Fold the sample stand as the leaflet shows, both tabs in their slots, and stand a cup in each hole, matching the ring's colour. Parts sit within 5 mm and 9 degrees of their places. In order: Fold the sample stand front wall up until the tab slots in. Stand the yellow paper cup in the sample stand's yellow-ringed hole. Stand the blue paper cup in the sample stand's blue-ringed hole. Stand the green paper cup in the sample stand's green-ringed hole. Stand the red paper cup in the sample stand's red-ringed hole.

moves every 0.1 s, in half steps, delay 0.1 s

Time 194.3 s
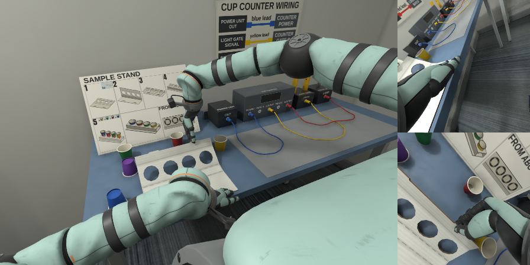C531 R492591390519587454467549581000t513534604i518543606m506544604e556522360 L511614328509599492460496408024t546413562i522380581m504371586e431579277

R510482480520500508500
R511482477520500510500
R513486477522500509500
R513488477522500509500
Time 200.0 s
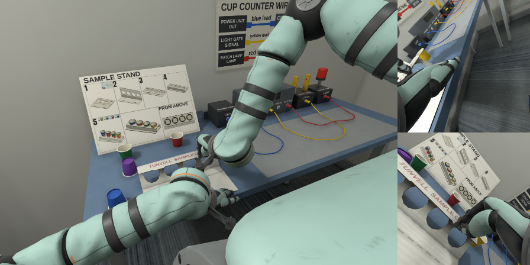C531 R500595373485592535465461585000t511541602i519539604m503544606e551502350 L511614328509599491460496408024t546413562i522380581m504371586e431578277

R501498502500500500500t500498500 Lm498512511
Lm498511510
Ri501503501
hold
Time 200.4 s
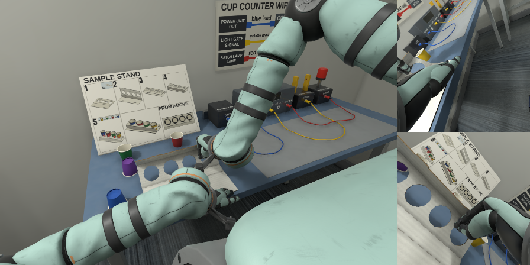C531 R500595373485592535464462585000t510539601i519537604m503543606e551502350 L511614328509599491460496408025t546413562i522380581m504371586e431578277

hold
R504492499t500498500
R504486499 Lm498512511
R503478497497500499500i502503501
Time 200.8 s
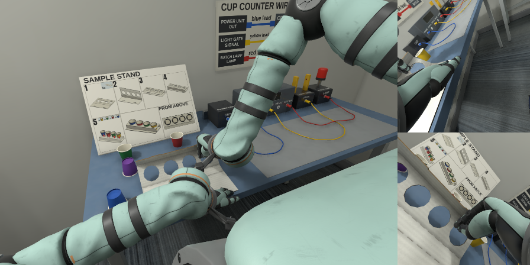C531 R500594373485592535465461585000t510539601i519538604m503543606e552501350 L511614328509599491460495408025t546413562i522380581m504371585e431578277

R503472497t499498500
R503470497497500499500
R503470497
R501470497497500499500t499497501i502505502m500501500
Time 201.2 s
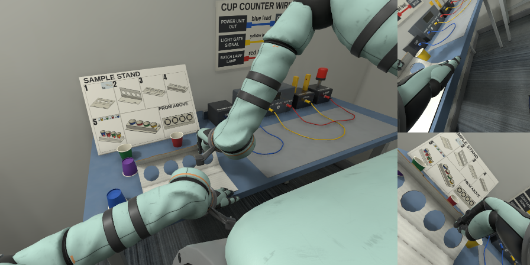C531 R500589372486593534464463586000t510539601i520538604m503543605e554497350 L511614328508599491460495408024t546413562i522380581m504371586e431578277

R500474500496500499500t499493502i502508503m500503500
R495478510493500498500t499486502i502515503m500510501
R491482518491500497500t499492502i500509502m500504500
R493488517492500496500t500491501i499510501m500507500
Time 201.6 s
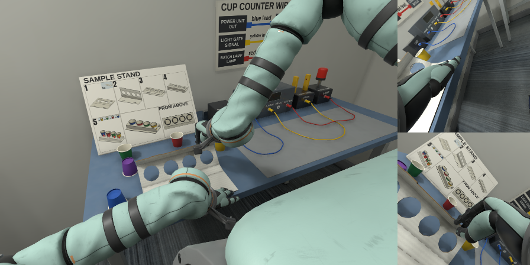C531 R499584373487595530464467587005t509530603i521546607m503549606e558493350 L511614328508599491460495408025t546413562i522380581m504371585e431578277

R496490512495500497500t501490501i499512500m501509500 Lm497512511
R498492507i499512499
R501496502t502495501i499510499m500505500
Ri499504498
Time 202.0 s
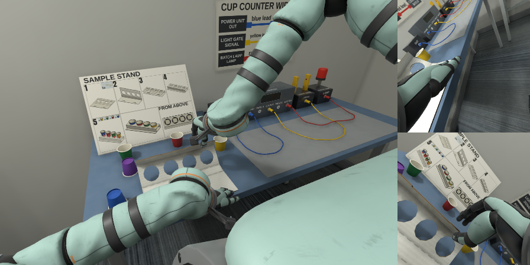C531 R498582375489596527463471588024t510520604i520557607m504558606e560492351 L511614328509599491460495408024t546413562i522380581m504371586e431578277

hold
Ri499499499
Rt501500500
Rt501501500i499500500m500499499 Lm498511511
R501500502i499499500
R499502504t501503500i500497500m500498500
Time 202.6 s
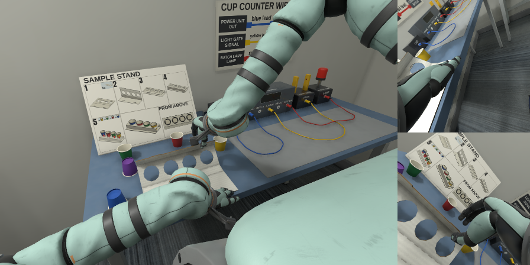C531 R498583375489596527463471588026t512520604i518559605m503558605e560492351 L511614328508599491460495408025t546413562i522380581m504371585e431578277

R498506507503500501500t501503500i500498500
R499508509t501510498i500494498m501497499
R497510509503500501500t500501500i500499500m500499500
R497510509503500503500t501506498i500495499m500497499
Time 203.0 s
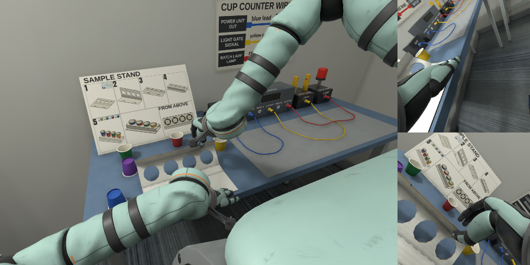C531 R497584377488595528463470588017t513526604i518554604m503555605e559494351 L511614328508599491460495408025t546413562i522380581m504371585e431578277

R497510509t500498501i500501501m500499501
R500510506i500500501m500500501 Lm497512511
R501510504t500506499i500496499m500498499
R501506504t500500501i500499500m500498500
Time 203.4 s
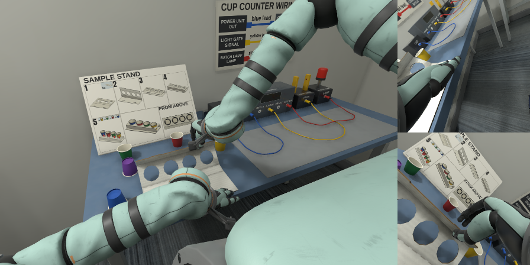C531 R496587379487595529464468588016t513525604i518554605m503554605e558497352 L511614328508599491460495408025t546413562i522380581m504371585e431578277

R501502502t500504499i500497499m500497499
Rt501512496i499492498m500495499
Rt500501500i500501500m500499500
Rt500506498i500497499m500498499
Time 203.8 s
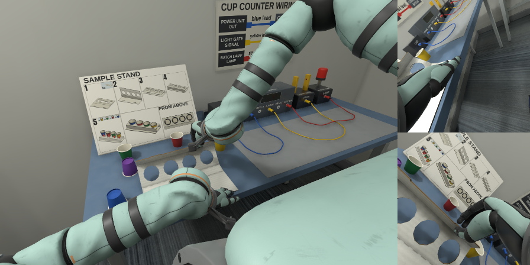C531 R496588379487595529464468588003t513534602i517548604m503550604e558498353 L511614328508599491460495408025t546413562i522380581m504371586e431578277

Rt499495502i500505501m500499501 Lm498512511
Rt500499502i500504501m500497501
Rm500497501
Rt500502501m500495500
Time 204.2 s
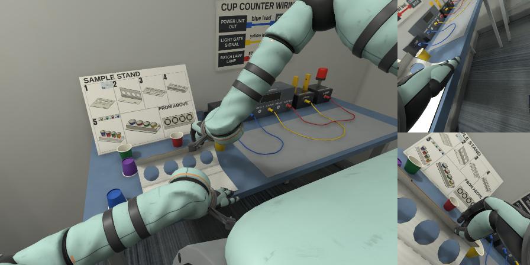C531 R496588379487595529464468588006t513531604i517552605m503548605e558498353 L511614328508599491460495408024t546413562i522380581m504371586e431578277

Rt500504500i500501500m500495500
Rt500505500m500501500
Rt501511496i500494499m500497498
Rt502521490i500487496m501492495
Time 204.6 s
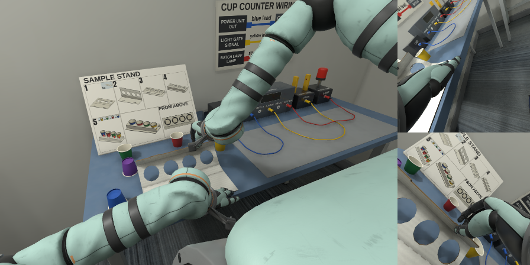C531 R496588379487595529464468588004t513534605i518553605m503547606e558498353 L511614328509599491460495408024t546413562i522380581m504371585e431578277

Rt504526484i499482492m501487493
Rt503522487i499487494m501486492
Rt504518489m500491496
Rt504518489i500487494m501492496
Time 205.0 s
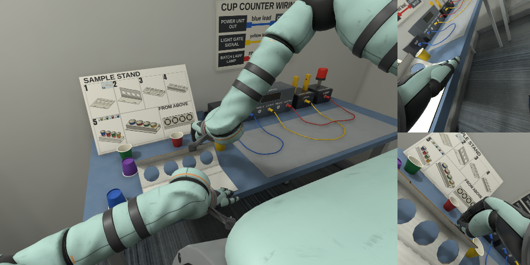C531 R496588379487595529464468588000t512543601i517547603m503543604e558498353 L511614328509599491460495408024t546413562i522380581m504371585e431578277

Rt501492504i501504502m500503502
Rt501494504i500501502
Rt500495503i500499501
Ri500496500 Lm498512512
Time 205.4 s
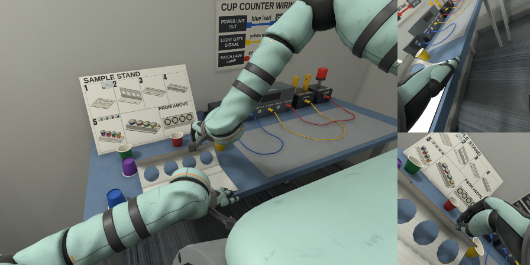C531 R496588379487595529464468588000t513538604i518549605m504546605e558498353 L511614328509599491460495408024t546413562i522380581m504371585e431578277

Ri500495500
Rt500492500i500501500m500503499
Rt500489500i500505500m500506500 Lm497512511
Rt500491500
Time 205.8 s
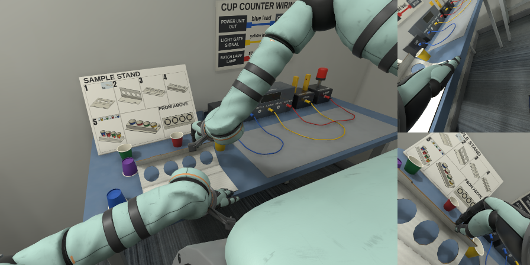C531 R496588379487595529464468588001t513534604i518547605m503548605e558498353 L511614328509599491460495408025t546413562i522380581m504371586e431578277

hold
hold
hold
hold
R499502504497500499500 Lm498512511
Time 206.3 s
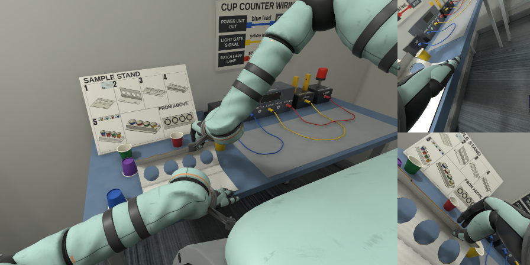C531 R496588379487595529464468588012t513527604i518552605m503552606e558498353 L511614328509599491460495408025t546413562i522380581m504371586e431578277

R499504509495500497500
R498508513492500496500
R498510518490500495500
R496510518485500494500
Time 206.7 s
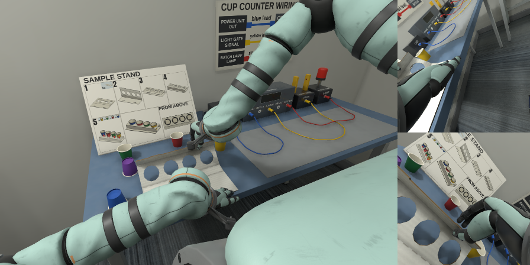C531 R496590381489596526463472589013t513527604i518552605m503552606e558499354 L511614328508599491460495408025t546413562i522380581m504371586e431578277

R493510517483500493500
R493510517481500494500
R493510517481500494500
R496512518482498491500
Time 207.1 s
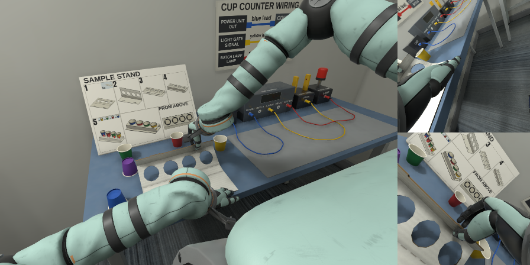C531 R494593385494599513462485591013t513526604i518552605m503552606e560502356 L511614328508599491460495408024t546413562i522380581m504371586e431578277

R496512518482498491500
R495514516481500494500
R497514516483500493500
R498516513483500493500
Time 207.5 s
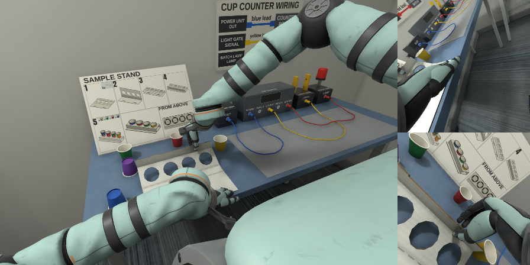C531 R493596388500600499461501592013t513526604i518552605m503552606e560507359 L511614328508599491460495408025t546413562i522380581m504371586e431578277

R496516512481500494500
R496516512480500492500t500501500
R498516513482500491500
R498516511482500491500
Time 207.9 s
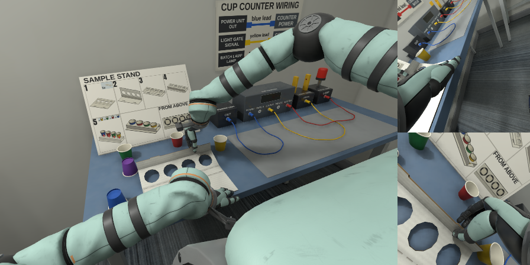C531 R492600391506599485462517591014t513526605i518552605m503552606e560514360 L511614328508599491460495408025t546413562i522380581m504371586e431578277

R497516509480500492500t500502500
R499512509485500494500
R500508506491500497500
Rt500503499
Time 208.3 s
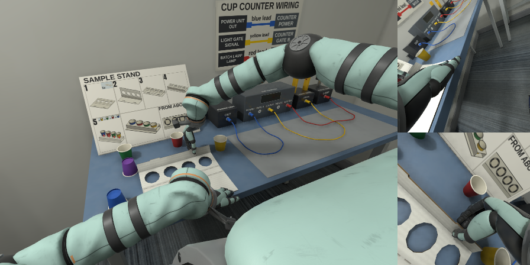C531 R491604393512595471463531588014t513525605i518552605m503552606e557523361 L511614328508599491460495408025t546413562i522380581m504371585e431578277

hold
R504498499500500500500
hold
hold
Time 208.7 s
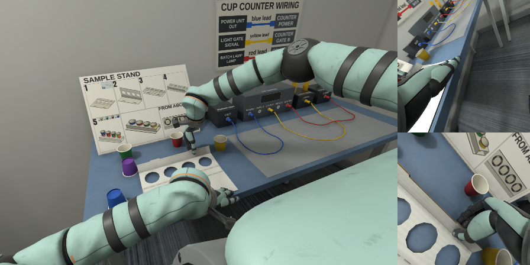C531 R491604393513594469464533587013t513526605i518552605m503552606e557524361 L511614328508599491460495408025t546413562i522380581m504371585e431578277

R501498502
R499498504497500499500
R499500504495500497500
R499502503493500498500
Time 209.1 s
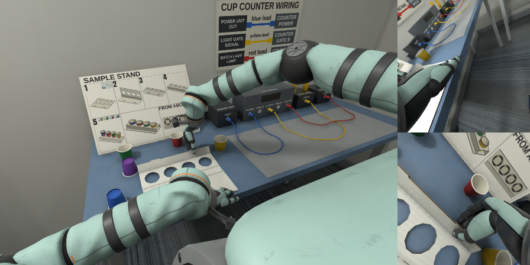C531 R491605394514594468464535586013t513526605i518552605m503552606e556525360 L511614328508599491460495408025t546413562i522380581m504371585e431578277

R499500504493500498500 Lm498512512
R499500504495500497500
R499500504495500497500
R501500504495500497500 Lm498511511
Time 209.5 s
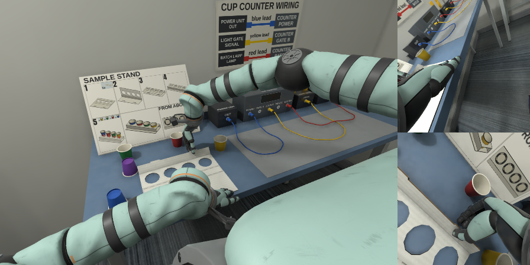C531 R490605395516592463465540585013t513527604i518552605m503552606e554529359 L511614328508599491460495408025t546413562i522380581m504371586e431578277

R501500504496502499500
R501498502497500499500 Lm498510510
hold
R502498499500500500500
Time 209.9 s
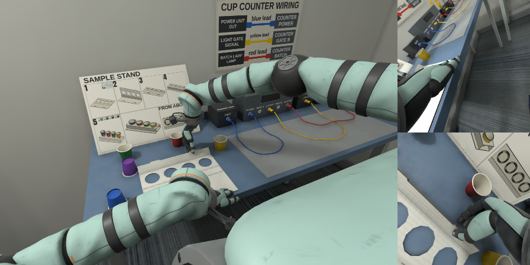C531 R490605395517590461465543583013t513527604i518552605m503552606e552532358 L511614328509599491460495408025t546413562i522380581m504371585e431578277

hold
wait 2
R504496499t500501500i500495500m500495500
R505494496i500494500m500494500
R506494494t501500500i500494500m500494500
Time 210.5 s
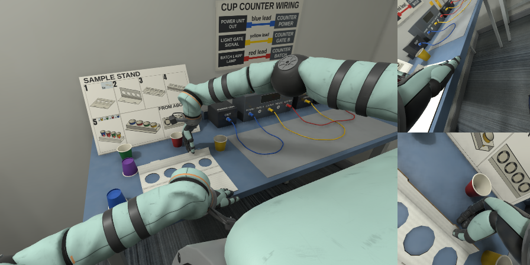C531 R490605395517590461465543583010t512527604i518550606m503550606e552532358 L511614328509599491460495408025t546413562i522380581m504371585e431578277

R506492494t500499500i500494500m500494500 Lm497510510
Rt500504499i500497499m500498499
R503494497t501514496i499491496m500496497
R503496497t500502500i500497499m500498500
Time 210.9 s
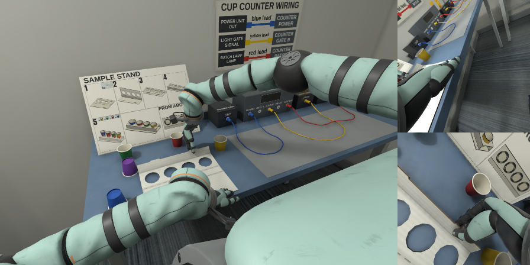C531 R490604394517590461465543584003t513528604i518543606m503544605e553530359 L511614327509599491460495408025t546413562i522380581m504371585e431578277

Rt501508497i499493497m500496499 Lm498510509
Rt502519492i498486493m501494497
Rt504529486i498481490m501491495 Lm498511510
Rm501493496 Lm498512511
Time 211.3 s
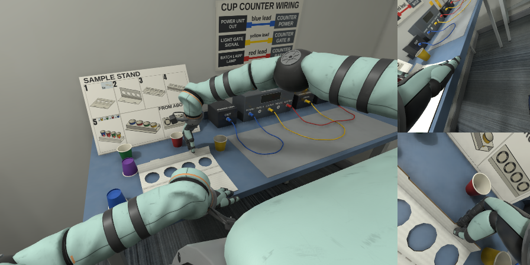C531 R490604394517590461466543583000t513530604i518539605m504541604e554529359 L511614328508599491460495408025t546413562i522380581m504371585e431578277

Ri497481490m500492496
Lm498513511
hold
Lm498513512
R503496497505500503500 Lm498513511
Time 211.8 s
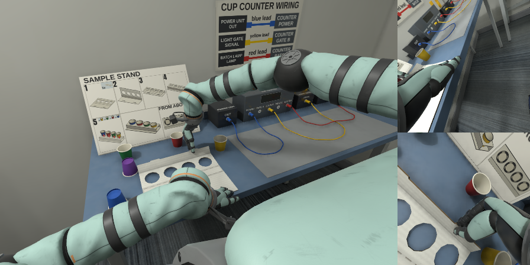C531 R490604394517590461466543583000t513530604i518539605m505540604e554529359 L511614328508599491460495408024t546413562i522380581m504372585e431578277

R503494495508500504500 Lm498512511
R504494492513500506500
R506494492518500509500
R507494489518500509500
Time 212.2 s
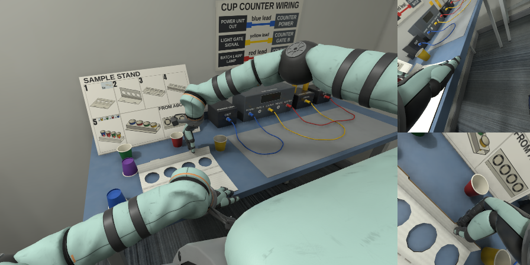C531 R491604393513594468464535587000t513530604i518539605m505540604e556525360 L511614328508599491460495408024t546413562i522380581m504372585e431578277

R507496489518500509500
R506496487520500508500
R506496487519500506500
R508496487517500507500
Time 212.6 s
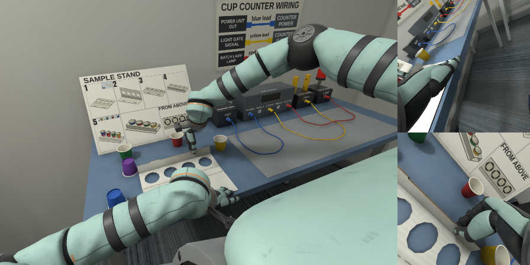C531 R491603392507598483463519591000t513530604i518540605m505540604e559518361 L511614328508599491460495408024t546413562i522380581m504372585e431578277

R508498485518500509500 Lm497511512
R508498485518500509500
R508500485517500507500 Lm497512512
R510502486519500506500 Lm497511511
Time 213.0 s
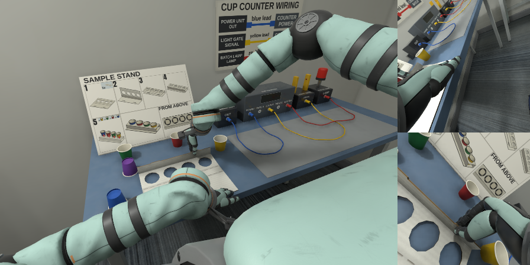C531 R492603390501600496462504592000t513530604i518540605m505540604e558512359 L511614328509599491460495408025t546413562i522380581m504371585e431578277

R510504486519500506500
R509504489515500506500
R507502489510500505500
hold
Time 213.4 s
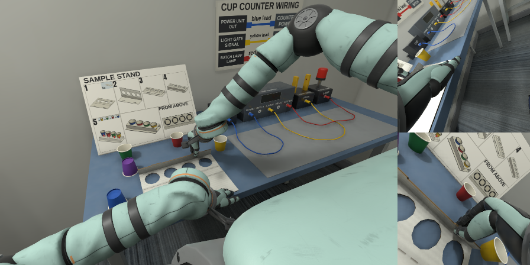C531 R493603388496599509462490592000t513530604i518540605m505541604e557510357 L511614327509599491460496409025t546413562i522380581m505371586e431578277

hold
Lm496511511
Rt504528485i497482490
Lm495512511
Lm495513511
hold
Lm495511509
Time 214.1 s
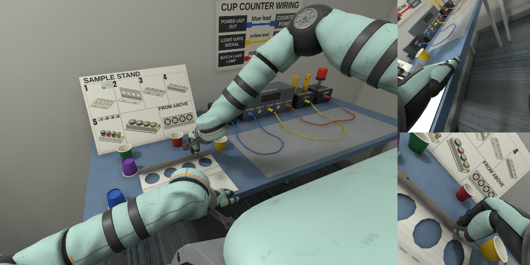C531 R493603387495599511462488592000t513531604i518541605m505541605e556510357 L511614328509599492460496409024t546413562i522380581m504371586e431578277

hold
Lm495511510
Lm495512511
R503500497503500501500
R504500494507500502500
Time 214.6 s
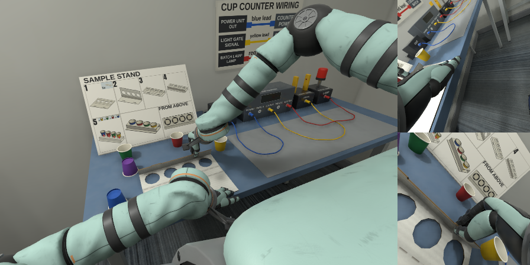C531 R493603388495599511462488592000t513531604i518541605m505541605e556510357 L511614328509599491460495409024t546413562i522380581m504371585e431578277

R506502492509500503500
R505506490512500504500t504527486m499490495e484504491
R505506490514500504500 Lm495512512
R506506487514500504500
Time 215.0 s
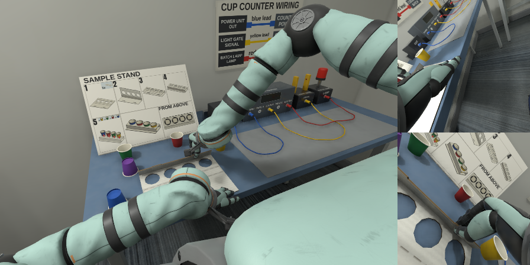C531 R493604387492598519463479590000t514531604i518541605m506541605e554510356 L511614328509599491460495409024t546413562i522380581m504372586e431578277

R506508487512500504500m498489493 Lm494511511
R506508487510500505500 Lm494510510
R507510489510500505500
R507512489508500504500m500490494
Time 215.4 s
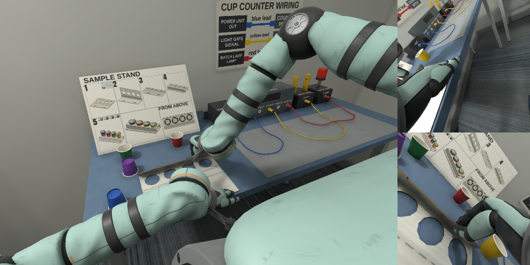C531 R494605385487595529464469588000t513531604i518541605m504542605e551511354 L511614327509599491459496409024t546413562i522380581m504371586e431578277

R507514489505500503500 Lm493510509
R508516491504500501500
R506516492 L498508501
R506516494t503527486i497479488m500489495
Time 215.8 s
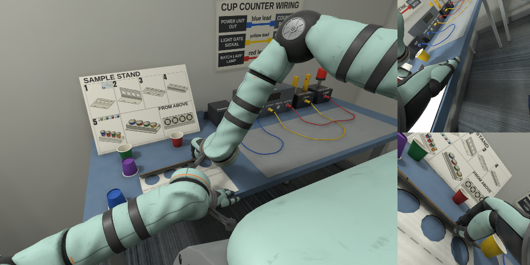C531 R494605384485593534464463586000t514531604i518541605m504543605e549512353 L511614327509599491459496409024t546413562i522380581m504371586e431578277

R505516496497500499500
hold
R504514494497500499500
hold
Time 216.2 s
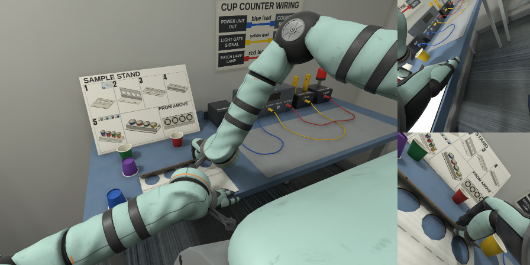C531 R495606384485593535465462586000t514531604i518541605m506544605e549512353 L511614327509599491459495409024t546413562i522380581m504371586e431578277

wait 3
Lm493510509
R503514495
R503516495
R504518494
R504520494
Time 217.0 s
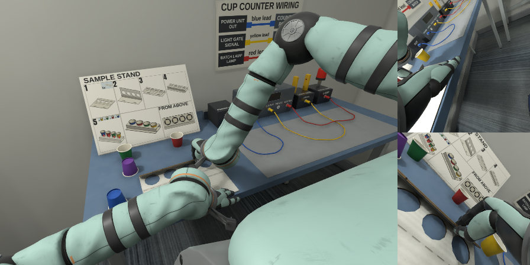C531 R495606384484592535465462585000t514531604i518541605m507544606e549513353 L511614327508599491459495409024t546413562i522380581m504371586e431578277

R504522494
hold
R503522495
hold
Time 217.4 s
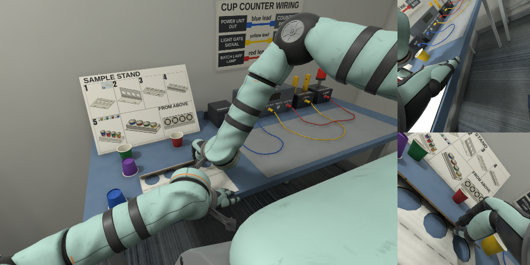C531 R495606383484592535465461585001t514529604i518541605m507544606e549513353 L511614327508599491459495409024t546413562i522380581m503371586e431578277

R503520497
hold
Lm494509509
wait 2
Lm494509508
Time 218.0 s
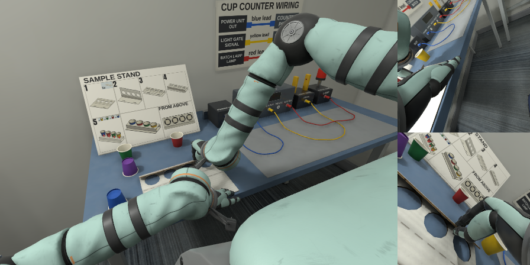C531 R495606383484592535465461585001t514529604i518541605m507544605e548513353 L511614327508599491459495409025t546413562i522380581m503371585e431578277

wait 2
R503514497 Lm494509509
R502510499
R502502499497498497500
R500494500497496497500 Lm494510509
R498490507489498493500
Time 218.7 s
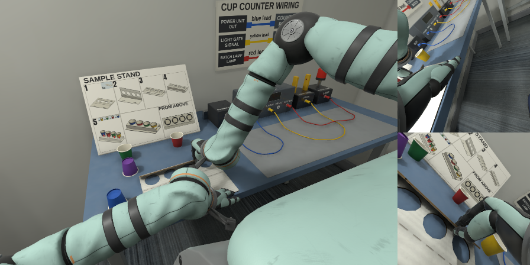C531 R495606384484592535464462585000t514530604i518541605m507544606e549512353 L511614327508599491459495409025t546413562i522380581m504371586e431578277

R498488513482500491500
R499484515480500490500 Lm493509508
R497482516480500492500 Lm492509508
R497480509487500494500
